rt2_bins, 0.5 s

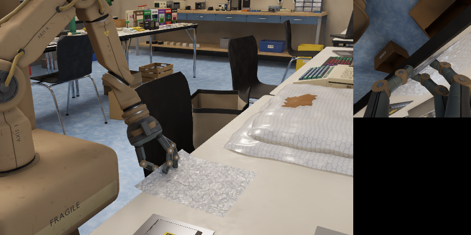R 234 262 747, 50 0 -87, 57 76 32, 8, tips 0 -5 121, 10 32 123, -10 3 120. Camera 622 -366 1122, -46 83 -32, 87 49 0

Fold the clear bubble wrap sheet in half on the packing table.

0 136 128 144 128 141 123 255 128 125 130 128 128 128 128 128 128
